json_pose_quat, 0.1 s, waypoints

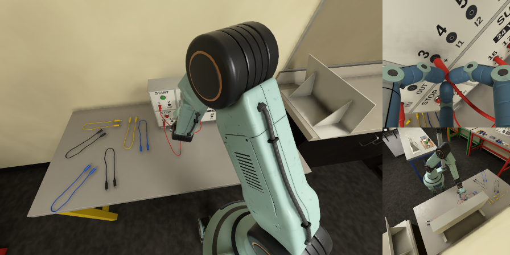R 564 162 202, 89 -9 -46, -47 -14 -87, 8, tips 0 -11 132, 11 6 130, -11 7 130. Base. Head -9 54. Camera 40 199 762, 58 -9 -81, -15 -99 0
{"arm": {"position": [0.564, 0.162, 0.202], "rotation": [0.312, -0.628, 0.578, -0.417], "gripper": 0.008, "thumb": [0.000, -0.011, 0.132], "index": [0.011, 0.006, 0.130], "middle": [-0.011, 0.007, 0.130]}, "base": [0.000, 0.000, 0.000], "head": [-0.151, 0.949]}

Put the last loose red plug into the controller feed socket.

{"arm": {"position": [0.576, 0.162, 0.206], "rotation": [0.309, -0.630, 0.580, -0.414], "gripper": 0.004, "thumb": [0.000, -0.008, 0.130], "index": [0.008, 0.005, 0.130], "middle": [-0.009, 0.006, 0.130]}, "head": [-0.148, 0.948]}
